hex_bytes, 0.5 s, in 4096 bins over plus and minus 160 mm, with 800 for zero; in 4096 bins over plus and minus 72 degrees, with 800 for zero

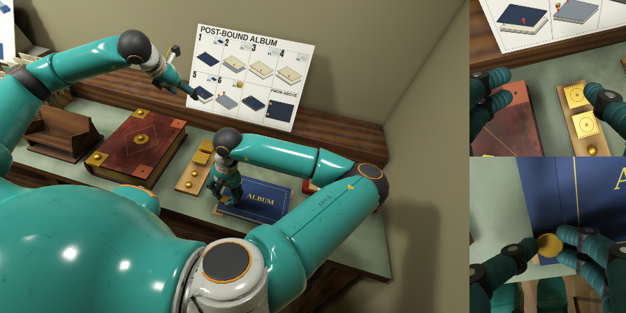R 14 634 429, 1 100 1, 92 0 -39, 15, tips 0 -17 146, 12 16 147, -12 15 146. L -127 433 684, 34 79 51, 83 0 -56, 66, tips 0 42 145, 12 -41 147, -12 -41 146. Base. Camera 676, 5 72 69, 100 -7 0

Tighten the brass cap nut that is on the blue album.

8008017FF7F97F9860FED80080080080080080080080080080080080080080080079B800800800800800800800800800800800800
